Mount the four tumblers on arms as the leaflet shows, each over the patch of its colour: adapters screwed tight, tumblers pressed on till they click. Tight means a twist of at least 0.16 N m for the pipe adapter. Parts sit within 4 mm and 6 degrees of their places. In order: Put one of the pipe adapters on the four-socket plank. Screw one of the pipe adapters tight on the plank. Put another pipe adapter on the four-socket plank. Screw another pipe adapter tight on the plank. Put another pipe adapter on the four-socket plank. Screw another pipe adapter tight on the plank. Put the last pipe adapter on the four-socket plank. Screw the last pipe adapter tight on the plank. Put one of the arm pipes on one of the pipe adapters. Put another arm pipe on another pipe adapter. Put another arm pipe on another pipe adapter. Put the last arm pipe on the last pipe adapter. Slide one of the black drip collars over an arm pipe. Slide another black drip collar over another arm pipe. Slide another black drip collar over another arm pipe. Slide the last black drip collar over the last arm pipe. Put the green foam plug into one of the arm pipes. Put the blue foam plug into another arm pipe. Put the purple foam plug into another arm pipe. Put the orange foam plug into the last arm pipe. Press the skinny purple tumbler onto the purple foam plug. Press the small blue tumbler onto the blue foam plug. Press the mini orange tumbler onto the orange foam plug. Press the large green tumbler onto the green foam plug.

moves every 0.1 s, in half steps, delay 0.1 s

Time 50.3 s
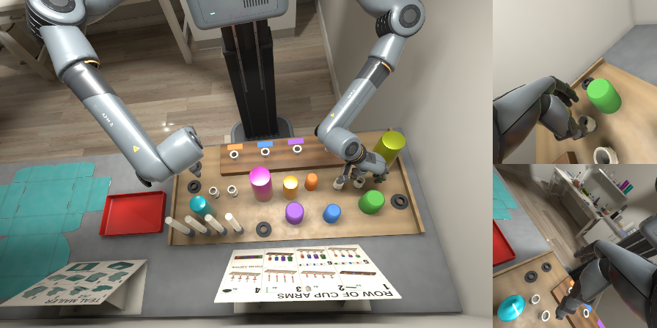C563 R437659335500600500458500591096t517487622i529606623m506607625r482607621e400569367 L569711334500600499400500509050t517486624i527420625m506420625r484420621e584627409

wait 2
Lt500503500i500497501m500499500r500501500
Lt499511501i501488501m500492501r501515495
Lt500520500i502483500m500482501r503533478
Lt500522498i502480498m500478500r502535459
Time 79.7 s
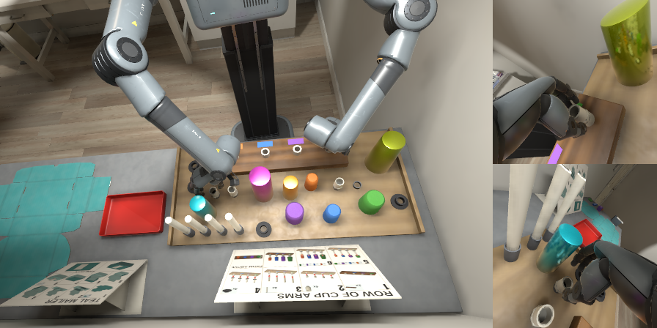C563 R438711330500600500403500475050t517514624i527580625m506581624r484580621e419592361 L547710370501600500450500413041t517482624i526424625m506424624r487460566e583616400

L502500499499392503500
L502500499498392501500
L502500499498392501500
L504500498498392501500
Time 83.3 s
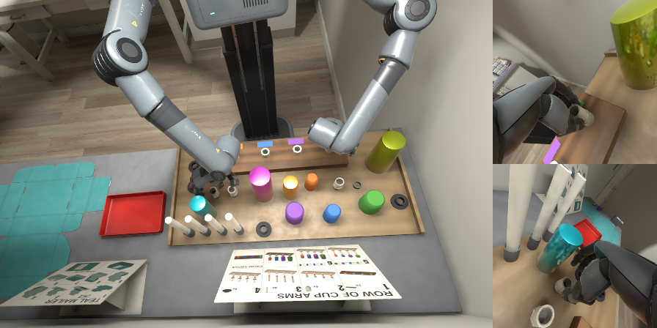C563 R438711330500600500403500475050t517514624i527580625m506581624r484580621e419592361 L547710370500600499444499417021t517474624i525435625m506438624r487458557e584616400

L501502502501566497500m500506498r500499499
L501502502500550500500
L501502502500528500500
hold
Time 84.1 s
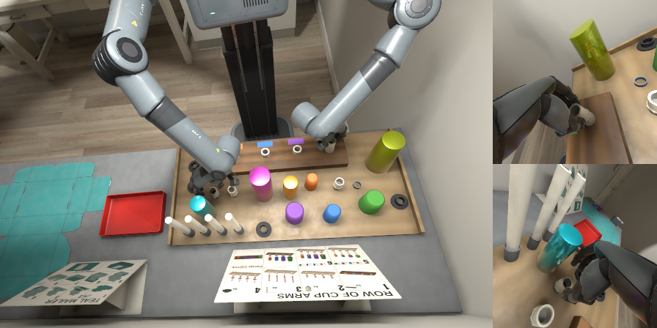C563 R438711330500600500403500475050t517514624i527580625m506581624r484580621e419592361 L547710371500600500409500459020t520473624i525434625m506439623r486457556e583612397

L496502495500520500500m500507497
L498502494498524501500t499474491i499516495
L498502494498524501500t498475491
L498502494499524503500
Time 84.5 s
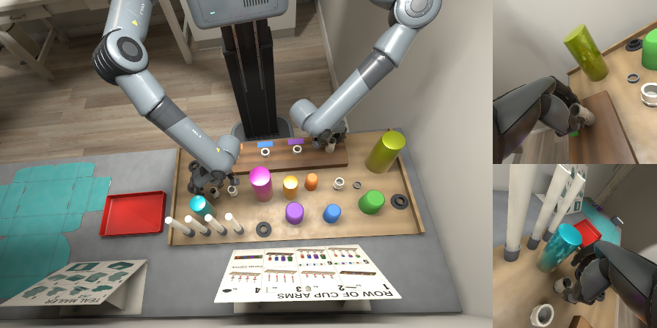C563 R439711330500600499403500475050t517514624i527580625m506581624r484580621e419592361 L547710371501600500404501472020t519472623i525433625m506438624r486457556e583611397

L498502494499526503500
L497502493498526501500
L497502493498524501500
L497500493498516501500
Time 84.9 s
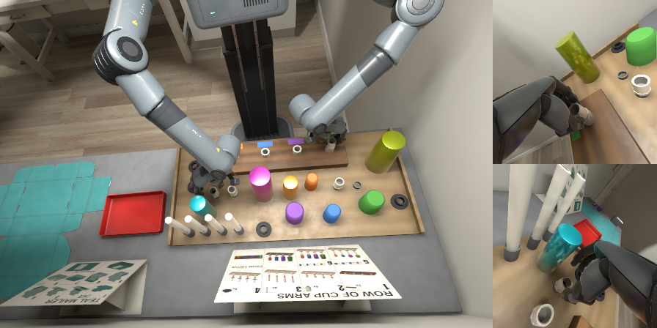C563 R439711331500600499403500475050t517514624i527580625m506581624r484580621e419592361 L547710371501600500400501490020t519472623i525433625m506438624r486457556e584609396

R499502498 Lt497476492
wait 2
Lt497482494i499513496m500506498
L497498493499500503500t499494498i500505499m500502499
R501500497 L497500493t500501500i500499500m500499500
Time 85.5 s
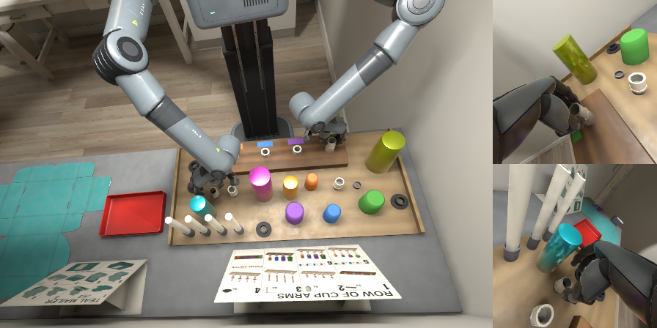C563 R438711331500600499403500475050t517514624i527580625m506581624r484580621e419592361 L547710371501600500400501495020t520472623i525432625m506438624r486457556e584609396

Lt500501500i500499500m500499500
Lt500502500i500498500m500498500
Lt500502500i500498500m500497500
Lt499505500i500496499m500492500r500501502
Lt498508500i501493499m500486500r500501505
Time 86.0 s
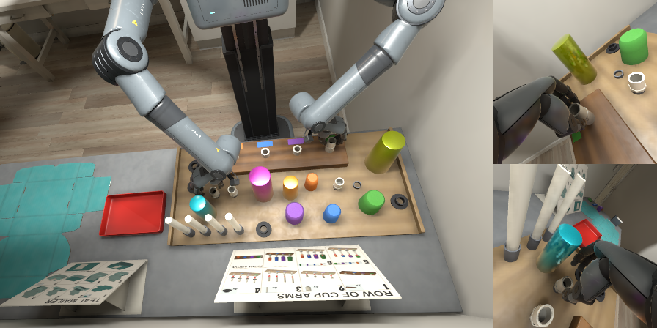C563 R438711330500600499403500475050t517514624i527580625m506581624r484580621e419592361 L547710371501600500400501495025t520475623i526429626m506436624r486457556e584608396

Li500495499m500487500r500501505
Lt498504500m500494500r500501505
Lm500500501r500501505
Rt499497500i500504500m500501500r500499500 Lr500501505
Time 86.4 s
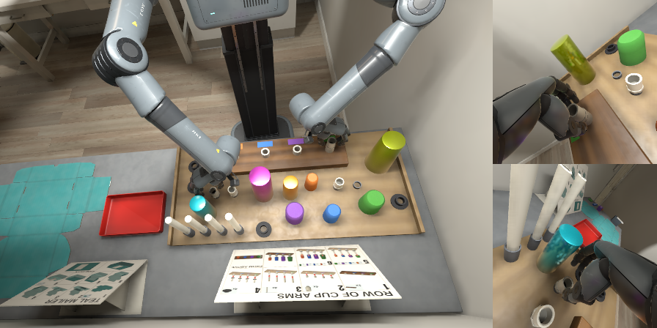C563 R438711330500600500403500475050t517514624i527580625m506581624r484580621e419592361 L547710370500600500400500495043t518482623i526423624m506422624r487459562e584608396

Rt499489501i501509501m500508501r501485495
Rt500483500i502519500m500517501r503467478
Rt501481499i502519499m500522500r502465459 Li500501500
Rt501485498m500518499r501479457
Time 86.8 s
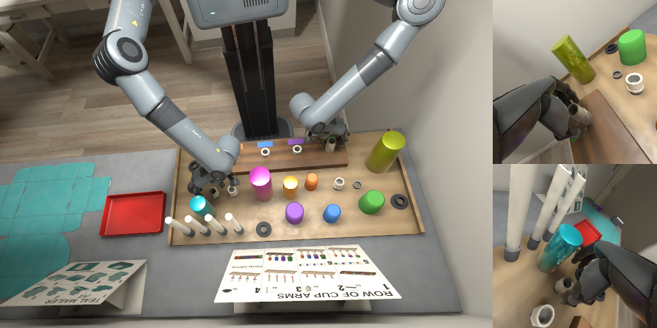C563 R439711330500600500403500475070t516503625i528591626m506589626r486562613e419592361 L547710370500600500400500495042t517483623i526423624m506423625r487460566e584608396

Rt500490498r500492473
Ri500504499r500498490
Rr500500494
Rt500505502i499495501m500497500
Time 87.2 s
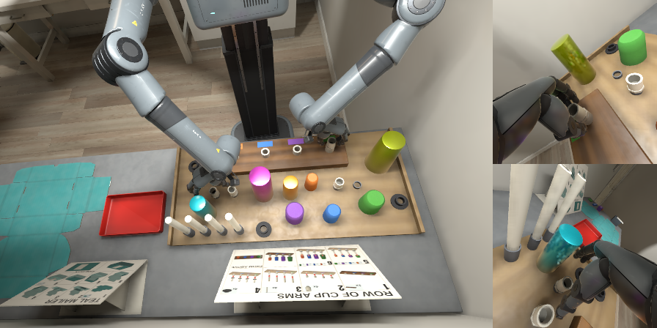C563 R439711330500600500403500475096t517488622i529604624m506607625r487539571e419592361 L547710370500600500400500495042t517483623i526424624m506423625r487460567e584608396

Rt500511502i499489501m500491500
R500498500t500513501i499489501m500488500
Rt500512500i499489500m500488500
R501502502t500510500i499489500m500488500
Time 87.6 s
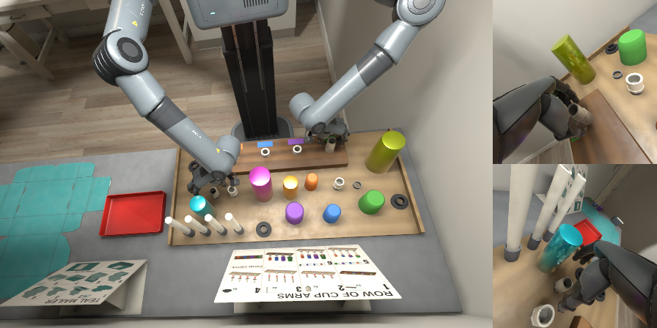C563 R439711330500600500403500475083t517498624i528595625m506598625r487540567e419592361 L547710370500600500400500495042t517483623i526424624m506423625r487460567e584608396

R498516505t500512500i499490500m500488500
R495530509t500507500i500496500m500489500
R494538507t500505500i500496500m500495500
R497542503t499500500i500499500m500500499
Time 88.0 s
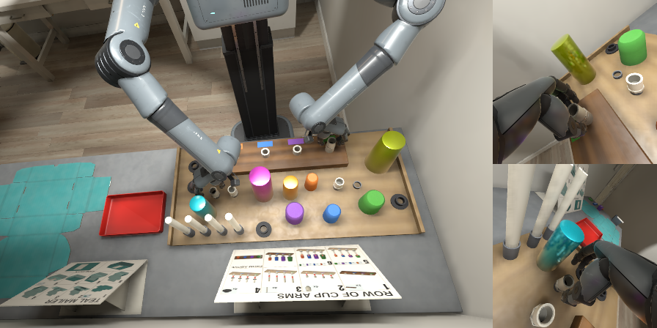C563 R438714331500600500403500475056t517511624i527583625m506583625r487540567e420594362 L547710370500600499400500495042t517483623i526424624m506423625r487460567e584608396

R498534501t500506500i500497500m500499500r500500499
R498524501t500499500i500500499m500500501r500499500
R500512500t500505500i500497500m500496500r500500499
Rt500499500i500499500m500498500r500500501
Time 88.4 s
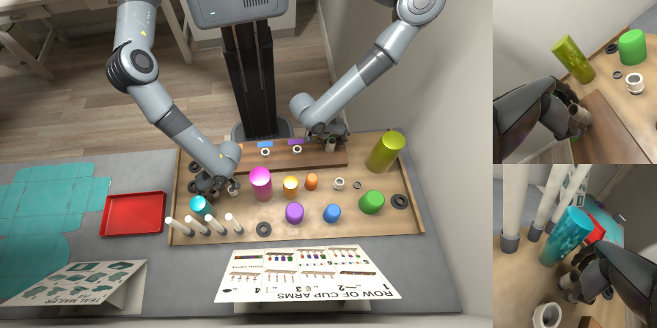C563 R438722332500600500403500475051t517514624i527581625m506582625r487540566e421600363 L547710370500600500400500495042t517483623i526424624m506423625r487460567e584608396

Rm500499500
hold
Rt500502500i500497500m500497500
R498502501t500508500i499492500m500491500
Rt500512500i499488500m500488500e492506501
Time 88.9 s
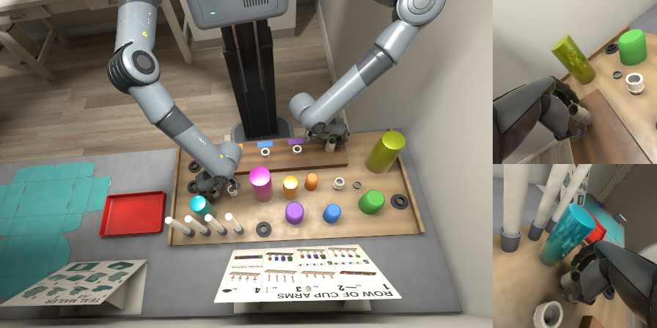C563 R438722331500600500403500475049t517514624i526579625m506579625r487540567e422601363 L547710370500600500400500495042t517483623i526424624m506423625r487460567e584608396

R499502503t500511500i499488500m500488500
Rt500511500i499487500m500487500 L500500500
Rt500510500i499494500m500494500
Rt500503499i500498499m500499499r500500499
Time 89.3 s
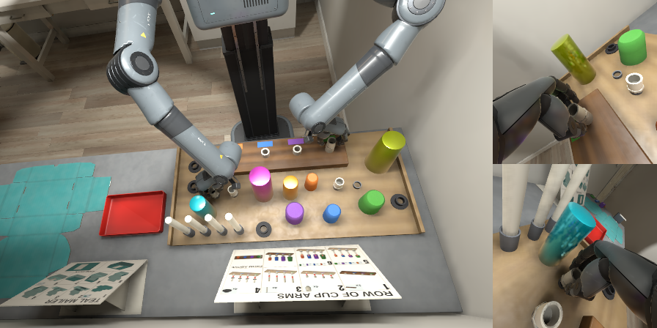C563 R438723332500600500403500475024t517525624i525566625m506565625r487540567e420602363 L547710370500600500400500495042t517483623i526424624m506423625r487460567e584608396

Rt501509497i500496498m500498498r500500498
Rt502515495i499493497m500494496r500500497
Rt502517495i499492498m500493497r500500497
Rt502517495i499490497m500492497r500500497
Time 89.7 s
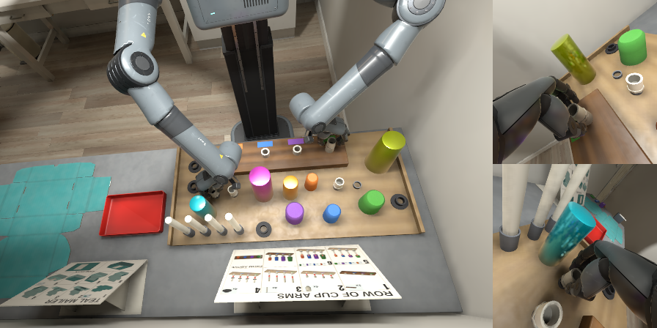C563 R438723332500600500403500475023t517526624i525565625m506564624r487540565e421602363 L547711370500600500400500495042t517483623i526424624m506423625r487460567e584608396

R500496500r500500497 L500496500
R500482500t502516496r500500497 L500478500
R500466500500498500500r500500497 L501456502500496500500
R501446502502496499500 L500442504500476500500
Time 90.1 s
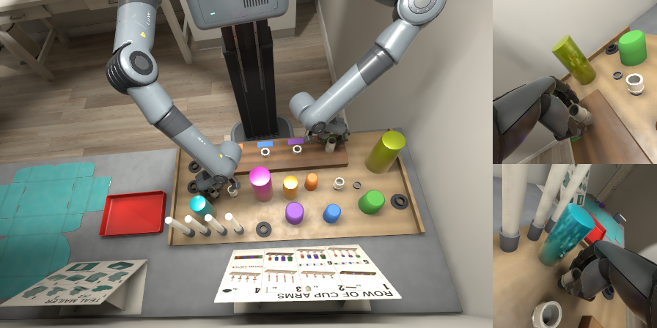C563 R438721332500600500403500475022t517526623i525565625m506564624r487540561e420600363 L547709370500600500400500495042t517483623i526424624m506423625r487460567e584607396

R503430507502492499500r500501497 L499434507500452500500
R511414519500488500500 L499434513501434502500
R519412538500484500500 L502438519501424502500
R532426563500480500500r500501499 L504444524501420502500
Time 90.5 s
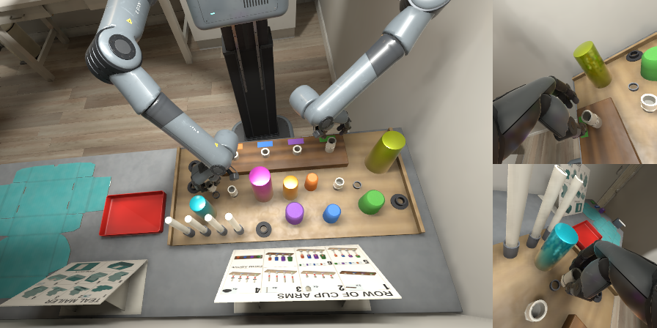C563 R439707334500600500405500469022t517526624i525565625m506564624r487541558e416587361 L547695371500600499406500465042t517483623i526424624m506423625r487460567e588603398

R542450582501478502500 L504448529501420502500
R549474592501478502500 L503450531503420501500
R552492595501478502500 L503450531503420501500
R546506587501482502500 L503454531501426502500
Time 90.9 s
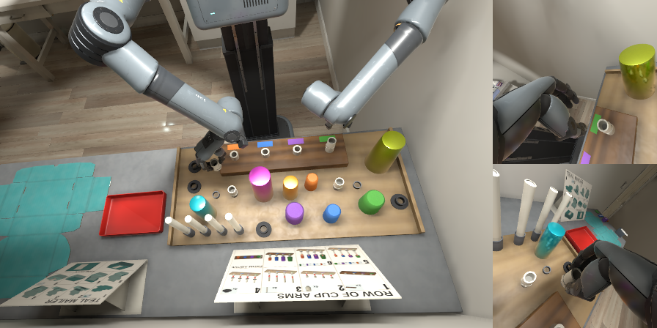C563 R447695350500600500411500455022t517526624i525565625m506564624r487542557e419576362 L547683377500600499442499419042t517483623i526424624m506423625r487460567e593601404

R539516575502486499500 L502456530501430502500
R528532553502488499500 L503458527501440502500
R515542530500492500500 L501464523501452502500
R506540515500496500500 L500470520501464502500
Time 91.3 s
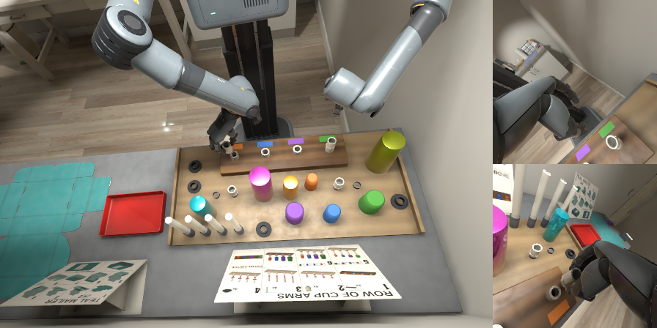C563 R456698365500600500417500444022t517526624i525565625m506564624r487542557e428581361 L548674384500600499489499401042t517483623i526424624m506423625r487460567e599596414

R502530504 L500480515502476499500
R498516501 L500488509500486500500
hold
R500500500 L500500500
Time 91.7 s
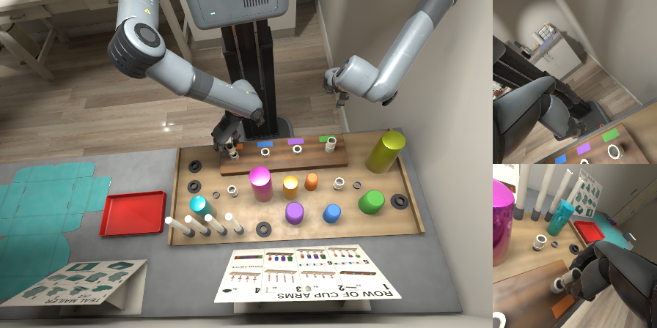C563 R456705367500600500418500443022t517526624i525565625m506564624r487542557e431587361 L548669387500600499509499400042t517483623i526424624m506423625r487460567e601592420

hold
hold
hold
R500502500
R504504500498498501500
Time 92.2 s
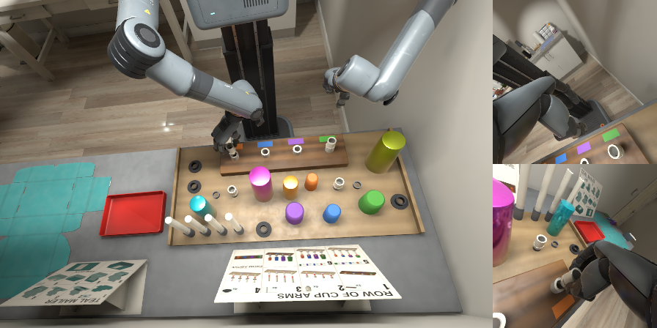C563 R457705367500600500418500443022t517526624i525565625m506564624r487542557e431587361 L548669387500600499509499400042t517483623i526424624m506423625r487460567e602592420

R507506501497498503500
R507506501495500504500
R504506500
R503506501
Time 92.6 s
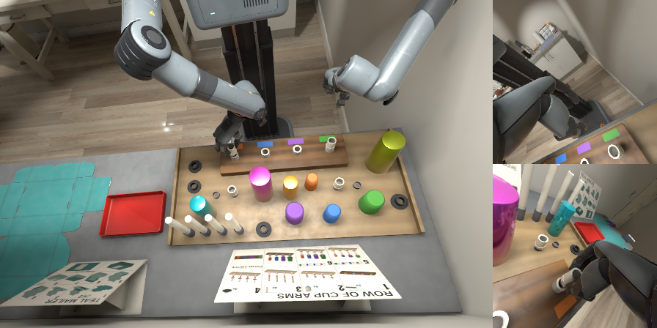C563 R458707367498600498418497442022t517526624i525565625m506564624r487542557e434589362 L548669387500600499509499400042t517483623i526424624m506423625r487460567e602592420

R500506500
R500510500
R500512500
R500512500
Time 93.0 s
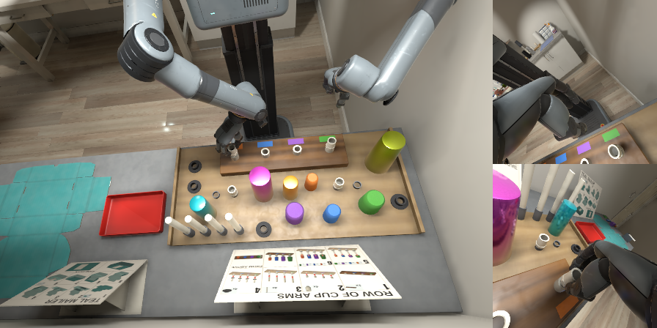C563 R458708367498600498418497442022t517526624i525565625m506564624r487542557e434590362 L548669387500600499509499400042t517483623i526424624m506423625r487460567e602592420

R500510500
R500510500
R500508500
R500500500
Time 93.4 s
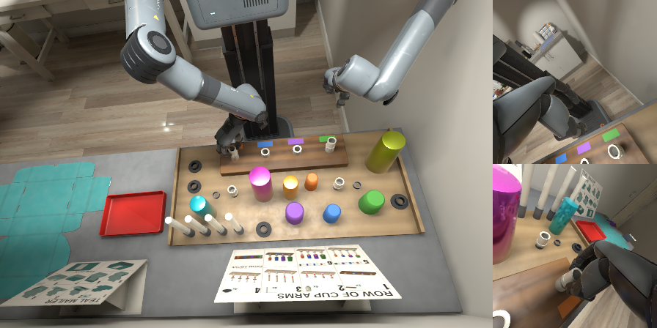C563 R458710367498600498418497443022t517526624i525565624m506564624r487542557e435592362 L548669387500600499509499400042t517483623i526424624m506423625r487460567e602592420

hold
R500500500
hold
hold
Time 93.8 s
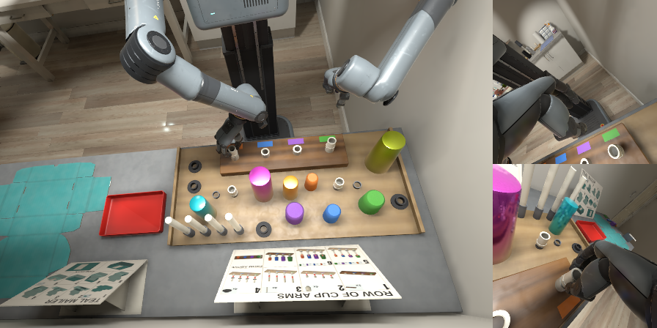C563 R458710367498600498418497442022t517526624i525565625m506564624r487542557e435592362 L548669387500600499509499400042t517483623i526424624m506423625r487460567e602592420

hold
R500500500500520500500
R501500502500542500500
R501500502500564500500
R503500501500580500500
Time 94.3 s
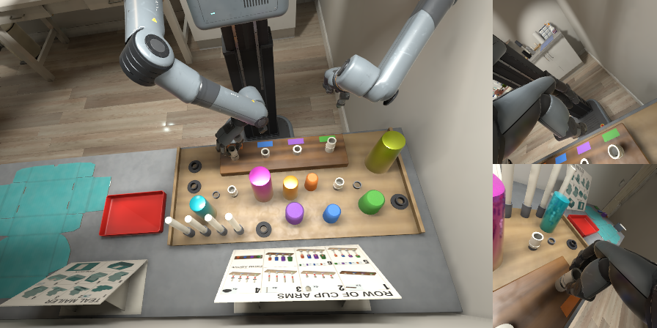C563 R458710367498600498408497460022t516526624i525565625m506564624r487542557e433594362 L548669387500600499509499400042t517483623i526424624m506423625r487460567e602592420

R503500501500598500500
R503500503499608498500
R503500503499612498500
R503500501501612497500
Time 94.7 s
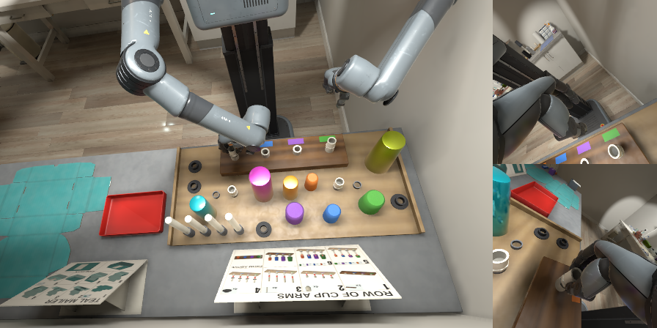C563 R458710367496600499406497533022t517527624i525565625m506564624r487542557e425602363 L548669387500600499509499400042t517483623i526424624m506423625r487460567e602592420

R503498501501614497500
R505498502499612498500
R505498502499612498500
R504498500499614498500
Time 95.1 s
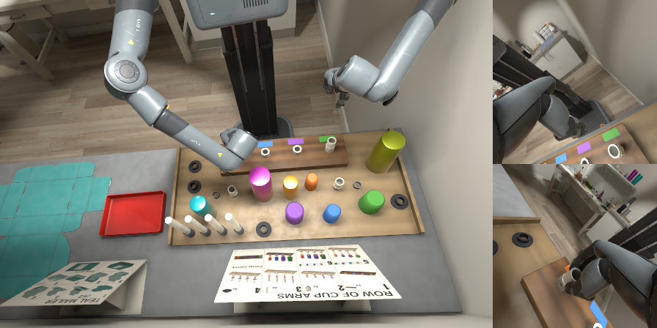C563 R458710367497600502463498593022t517527624i525566625m506563624r487542557e412608366 L548669387500600499509499400042t517483623i526424624m506423625r487460567e602592420

R504498500501614497500m500494498r500501499
R504498500501614497500
R504498500499612498500
R504500500499612498500e412492554
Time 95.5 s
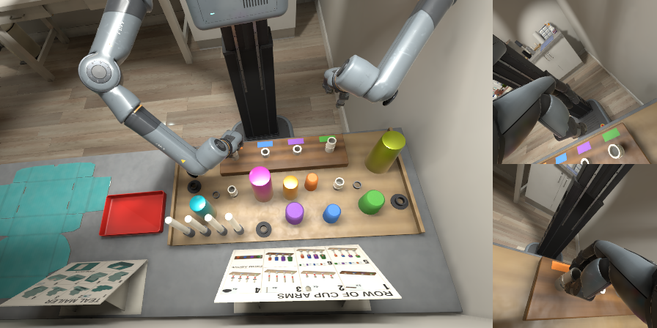C563 R458710367500600503545498589022t518526624i525565625m506563624r486543556e392611373 L548669387500600499509499400042t517483623i526424624m506423625r487460567e602592420

R504500500499614498500
R504500500500614500500
R504500500500614500500
R504502500499610498500
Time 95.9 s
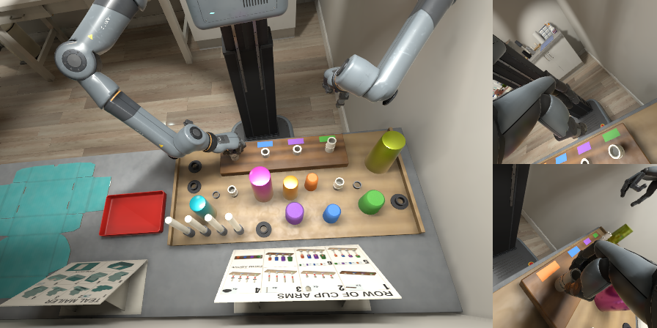C563 R458710367501600502597498525022t517525624i525564624m506562624r486543556e375609385 L548669387500600499509499400042t517483623i526424624m506423625r487460567e601592420

R507502501499600498500
R506500499499586498500e529442452
R506502499497584499500i499493498m500496499e535466456
R504502498498596501500e518512486
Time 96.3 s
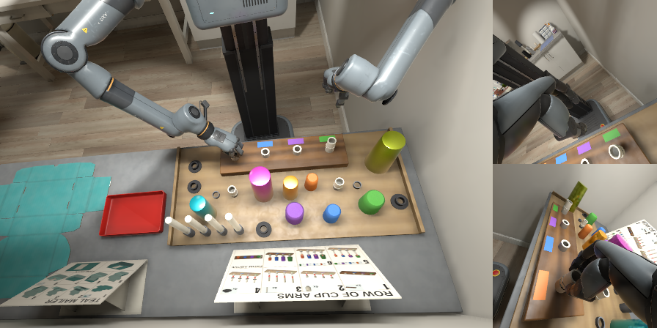C563 R458710367504600500589497454022t515524624i525562624m506561624r486543556e374599383 L548669387500600499509499400042t517483623i526424624m506423625r487460567e601592420

R502502499499606503500
R501504502499612503500
R501504502499612503500e533586505
R503504501499612503500t505519495m500497499
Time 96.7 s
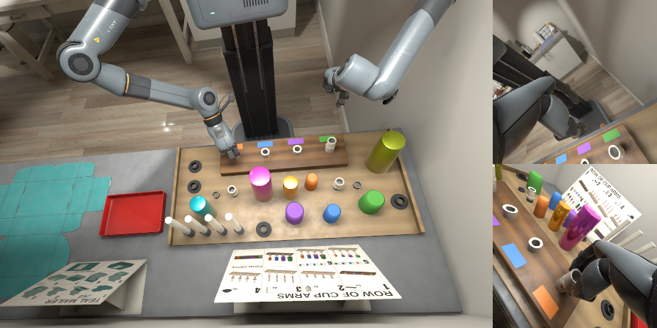C563 R458710367502600498529497404022t515524624i525563624m506562624r486543556e377607382 L548669387500600499509499400042t517483623i526424624m506423625r487460567e602592420

R505504502499612503500e554596509
R505504502499614503500
R505504502501606502500e560586522
R505504502500592500500
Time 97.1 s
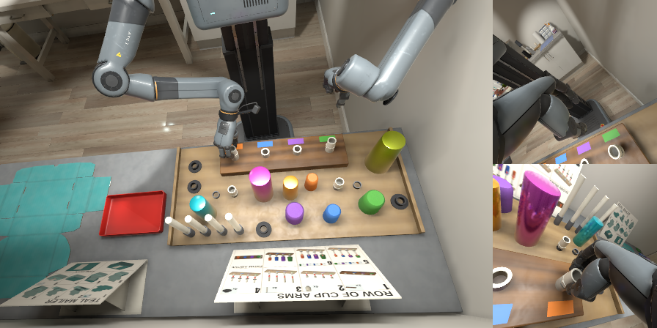C563 R457710367499600497447497415022t516526623i525564624m506563625r486543556e386626385 L548669387500600499509499400042t517483623i526424624m506423625r487460567e602592420

R506504499498566501500
R506504499500536500500
R504504500500510500500i499491498m500494498
hold
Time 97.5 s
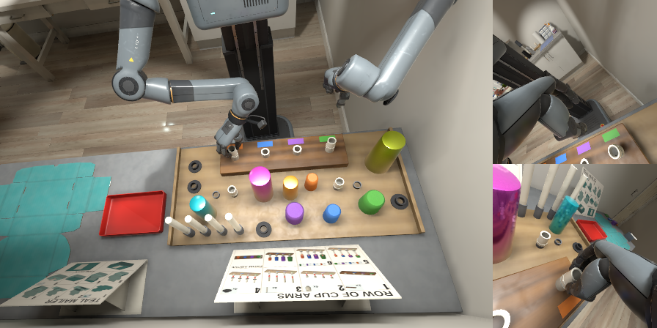C563 R457710367498600498417497444022t516526623i525565624m506563625r486543556e394637389 L548669387500600499509499400042t517483623i526424624m506423625r487460567e602592420

hold
R500500500500500500500
hold
hold
